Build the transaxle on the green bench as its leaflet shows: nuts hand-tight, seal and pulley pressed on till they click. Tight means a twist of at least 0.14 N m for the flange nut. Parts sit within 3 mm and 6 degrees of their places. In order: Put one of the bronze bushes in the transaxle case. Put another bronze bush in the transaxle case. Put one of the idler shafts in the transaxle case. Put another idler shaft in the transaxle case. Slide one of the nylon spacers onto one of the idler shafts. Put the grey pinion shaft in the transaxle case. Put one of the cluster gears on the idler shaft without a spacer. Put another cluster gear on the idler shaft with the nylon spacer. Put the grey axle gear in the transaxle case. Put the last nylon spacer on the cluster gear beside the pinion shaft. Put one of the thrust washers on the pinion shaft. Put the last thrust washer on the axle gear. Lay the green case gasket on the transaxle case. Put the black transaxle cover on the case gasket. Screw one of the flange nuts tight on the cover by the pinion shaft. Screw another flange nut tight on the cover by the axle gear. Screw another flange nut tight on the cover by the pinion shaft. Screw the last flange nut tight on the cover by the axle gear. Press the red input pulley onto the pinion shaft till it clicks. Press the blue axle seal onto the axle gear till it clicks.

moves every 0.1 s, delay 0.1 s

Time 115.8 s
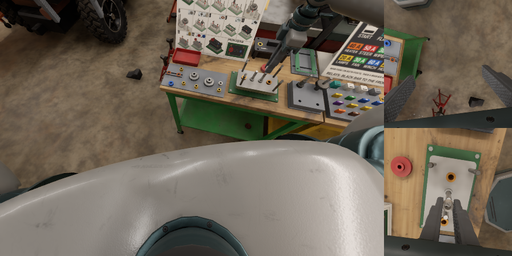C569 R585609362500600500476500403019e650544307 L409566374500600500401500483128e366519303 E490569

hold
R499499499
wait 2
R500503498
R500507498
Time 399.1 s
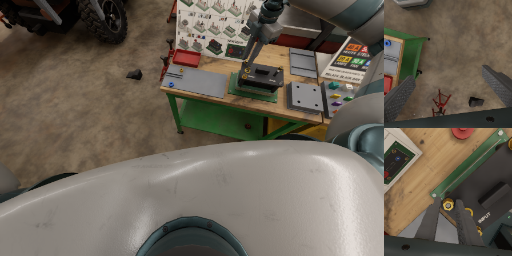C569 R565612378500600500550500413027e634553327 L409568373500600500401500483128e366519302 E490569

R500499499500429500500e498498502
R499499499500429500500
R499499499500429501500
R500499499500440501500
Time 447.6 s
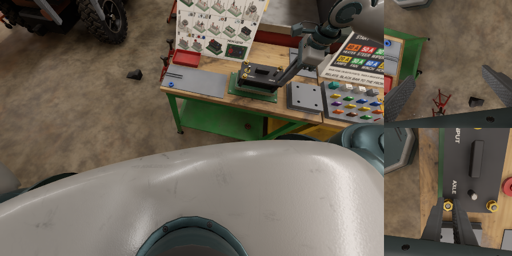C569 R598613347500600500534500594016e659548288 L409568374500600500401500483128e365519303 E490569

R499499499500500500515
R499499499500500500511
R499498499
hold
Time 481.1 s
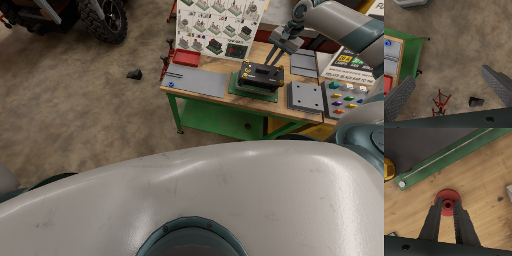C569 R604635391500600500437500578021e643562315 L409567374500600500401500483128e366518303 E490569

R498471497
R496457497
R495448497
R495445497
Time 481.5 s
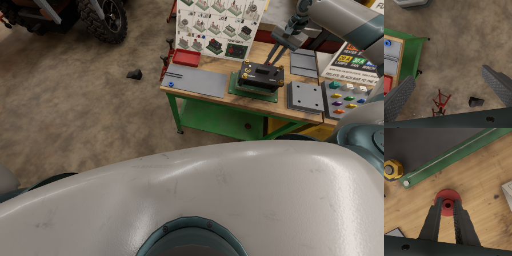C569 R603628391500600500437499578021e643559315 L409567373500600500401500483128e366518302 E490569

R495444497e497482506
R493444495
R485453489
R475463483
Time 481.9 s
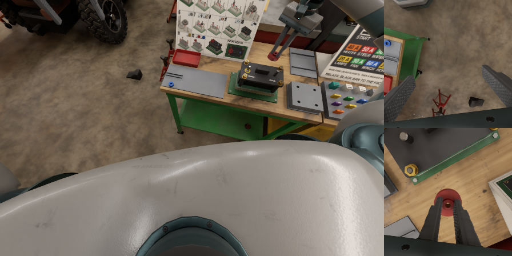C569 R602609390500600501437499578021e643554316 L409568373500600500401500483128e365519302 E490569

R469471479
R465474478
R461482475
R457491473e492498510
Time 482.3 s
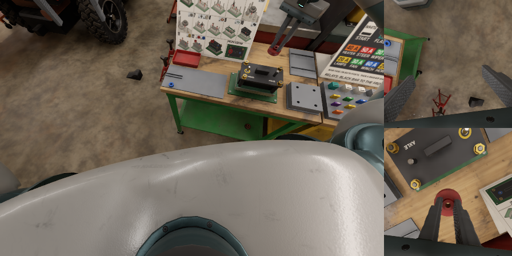C569 R594601385500600501437500578021e643552317 L409568373500600500401500483128e365519302 E490569

R454498469
R452500467500500500500
R453501466
R456501467
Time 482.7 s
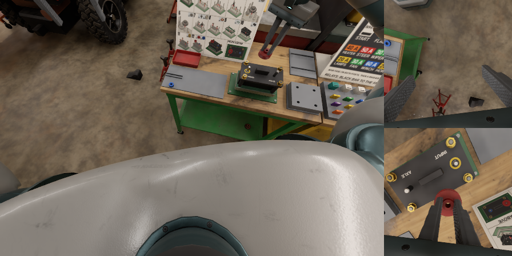C569 R579599376500600501437500578021e641552320 L409568373500600500401500483128e365519302 E490569

R468502476
R480504485
R490506492
R494507495
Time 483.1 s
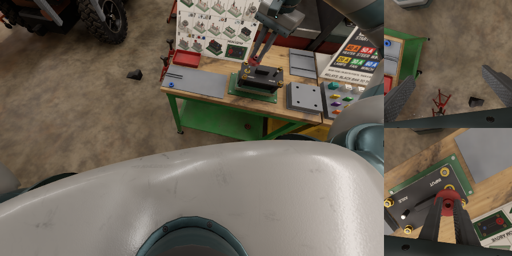C569 R568600368501600501437500578021e638553323 L409568373500600500401500483128e366519302 E490569

R495506496
R495505496
hold
hold
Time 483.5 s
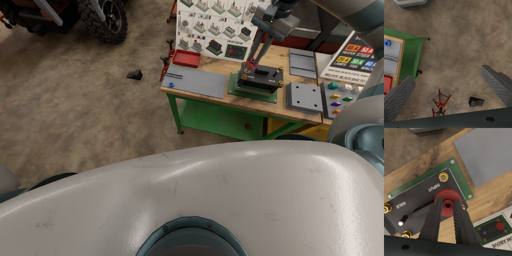C569 R566602366500600501437500578021e637554324 L409568373500600500401500483128e365519302 E490569

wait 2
R500500499
R500502499
R500503499
R500503499
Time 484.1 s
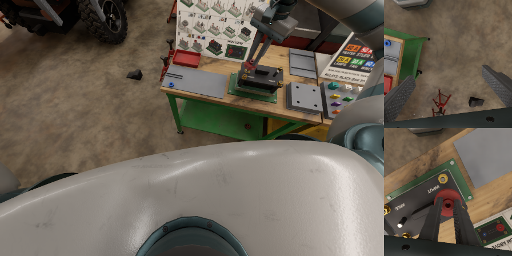C569 R565603366500600501437500578021e637555324 L409568373500600500401500483128e365519302 E490569

R500502499
R500502499500500501500
hold
hold
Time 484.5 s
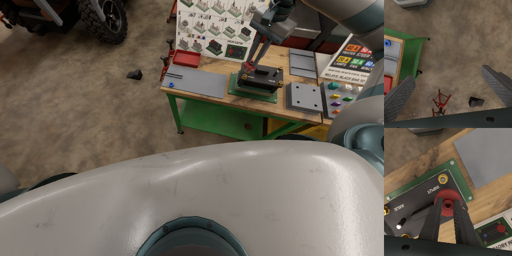C569 R565605366500600501437500578021e637555324 L409568373500600500401500483128e365519302 E490569

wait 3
R500499499
hold
R501499500
hold
hold
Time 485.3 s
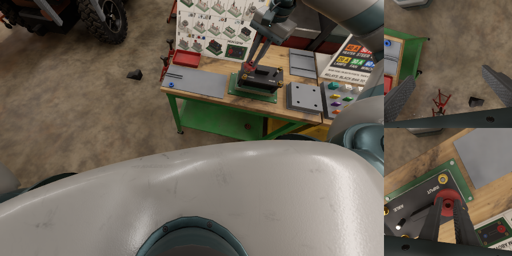C569 R566605366499600500437499578021e637555323 L409568373500600500401500483128e365519302 E490569

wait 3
R499499498
R499500498
hold
R499501499
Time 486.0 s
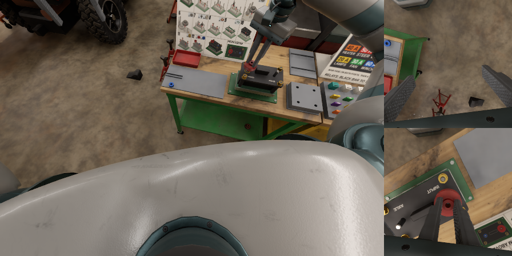C569 R566605366499600501437499578021e637555323 L409568373500600500401500483128e365519302 E490569

hold
R500501499
R500501499
R500502499
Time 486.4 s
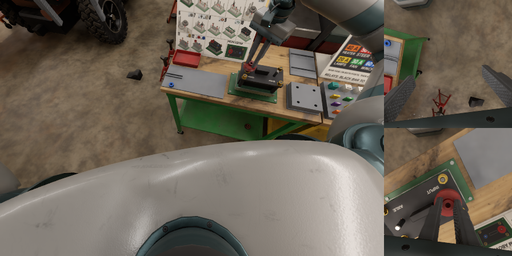C569 R566606366499600500437499578021e637556323 L409568373500600500401500483128e365519302 E490569

R500502499
hold
hold
hold
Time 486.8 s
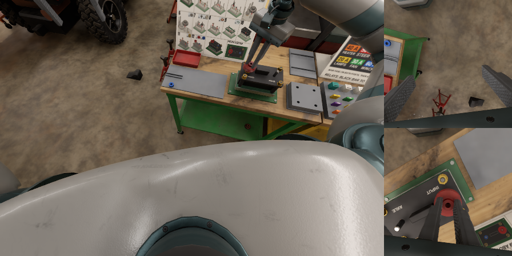C569 R566607366499600500437499578021e638556323 L409568373500600500401500483128e366519302 E490569

R500500499
R500501499
hold
R500501499
R500502499
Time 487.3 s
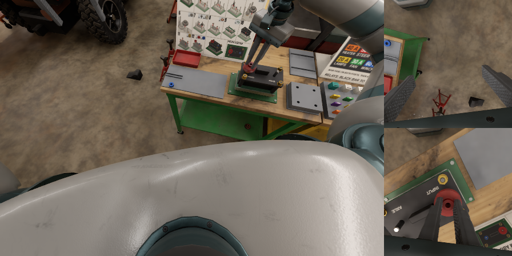C569 R566607366499600500437499578021e638556323 L409568373500600500401500483128e366519302 E490569

R500502499
R500502499
R500502499
hold
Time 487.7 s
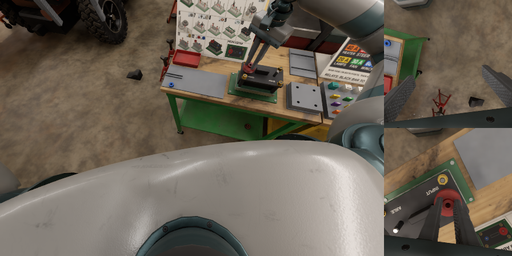C569 R566608366499600500437499578021e638557323 L409568373500600500401500483128e366519302 E490569

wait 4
R500500500
hold
R500501499
R500502499
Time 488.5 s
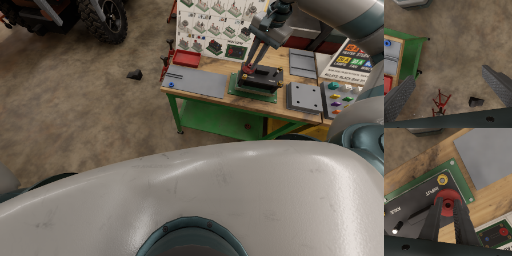C569 R566609367499600500437499578021e638557323 L409568373500600500401500483128e366519303 E490569

R500503499
hold
R500501499
hold
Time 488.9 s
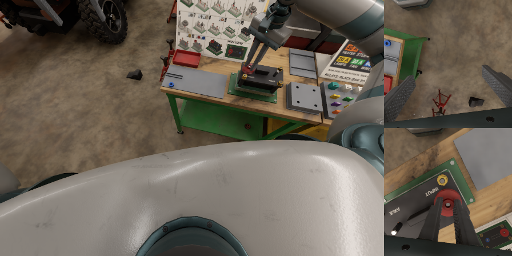C569 R566610366499600500437499578021e638557323 L409568373500600500401500483128e366519302 E490569

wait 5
R500499499
R500500499
hold
hold
R500500499
hold
hold
R499501499
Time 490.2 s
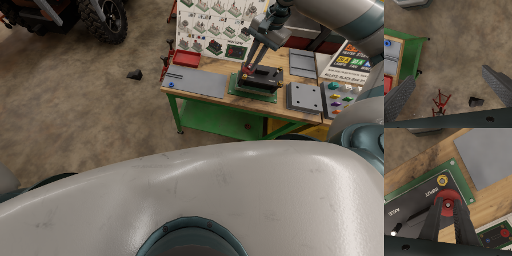C569 R566610367499600500437499578021e638558323 L409568374500600500401500483128e366519303 E490569

hold
R499502499
hold
R500503499
R500502499500500500500
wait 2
R500503499
hold
R500504499
hold
R500505500e500499501
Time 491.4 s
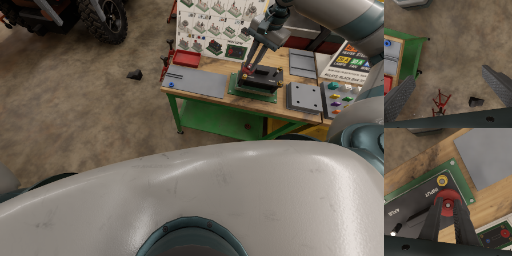C569 R566610367500600500437499578021e638558323 L409568374500600500401500483128e366519303 E490569

hold
R500505499
hold
hold
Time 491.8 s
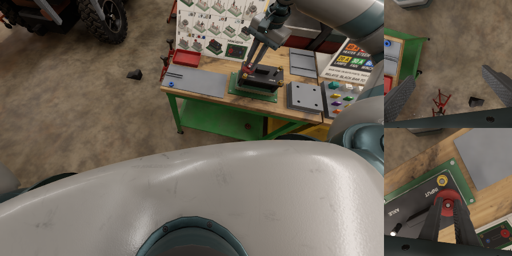C569 R566610367500600500437500578021e638556323 L409567374500600500401500483128e366519303 E490569

R500504499
R500503499
R500502499
R500501499
R500500499
R499499499
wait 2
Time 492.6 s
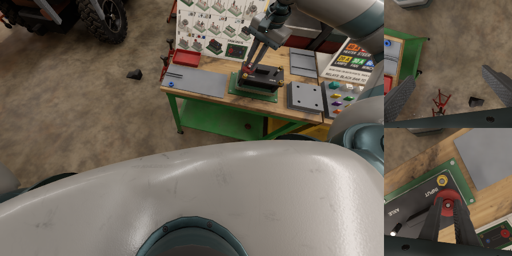C569 R566609367500600500437500578021e638556323 L409567374500600500401500483128e366518303 E490569

R500498499
hold
R500497499
hold
hold
R500497499
hold
R499496499
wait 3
R499497499
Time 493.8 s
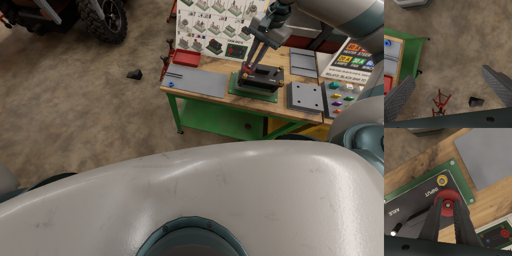C569 R565609366500600500437500578021e638556323 L409567373500600500401500483128e366518302 E490569

R499498499
R500499499
R500500499
R500501499
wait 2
R500500499500500500517
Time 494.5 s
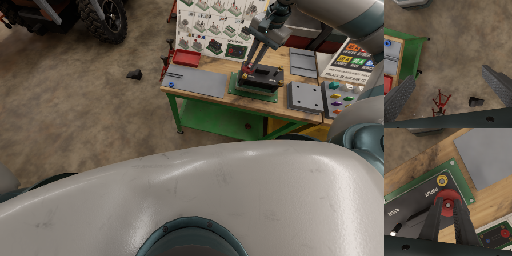C569 R566609367500600500437499578021e638556323 L409567373500600500401500483128e366518302 E490569

hold
R500499499
R500497499
R499489499
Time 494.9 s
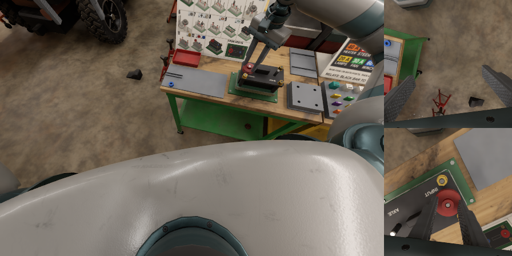C569 R566610367500600500437500578038e638556323 L409567373500600500401500483128e366518302 E490569

R497480499
R497473499
R497472498
R498479498
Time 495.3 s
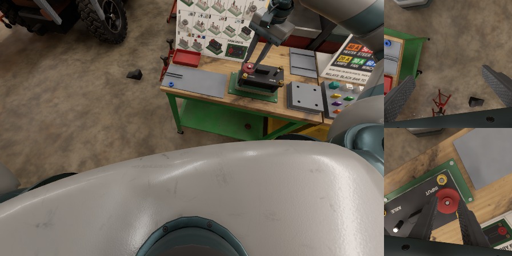C569 R565605367500600500437499578038e637554324 L409567373500600500401500483128e366518302 E490569

R499488498
hold
hold
hold
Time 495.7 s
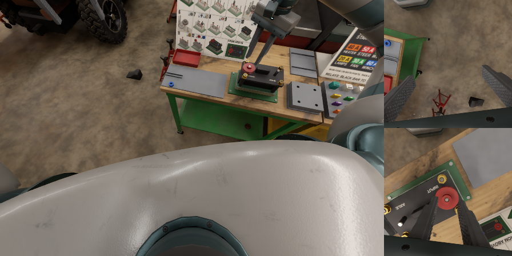C569 R565600366500600500437499578038e637552324 L409567373500600500401500483128e366518302 E490569

R483499498500500500505
R466499497
R452499495500500500497e466499531
R447500495e464491532
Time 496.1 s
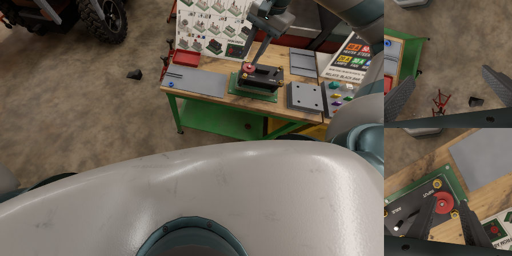C569 R557600366499600500437500578040e631553330 L409567374500600500401500483128e366518303 E490569

R447500494
R448501493
R448500492
R447501493
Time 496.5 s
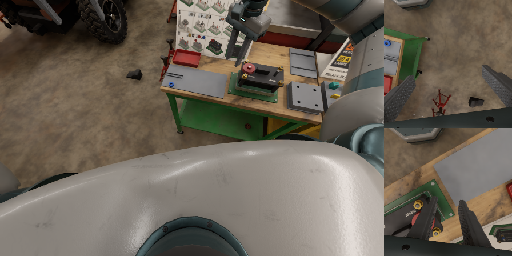C569 R542601365500600500437500578040e623551337 L409568373500600500401500483128e366519302 E490569

R444505496e452502528
R442509499
R440513501
R439515501
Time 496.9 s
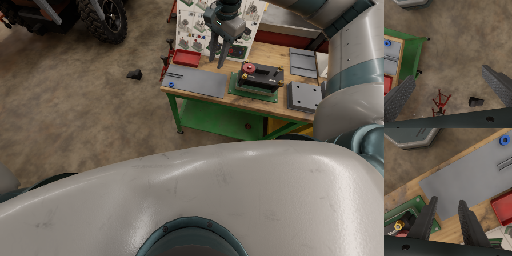C569 R524602364500600500437500578040e608551346 L409567373500600500401500483128e366518302 E490569

R438516500
R438516500
R438516501
R438517501
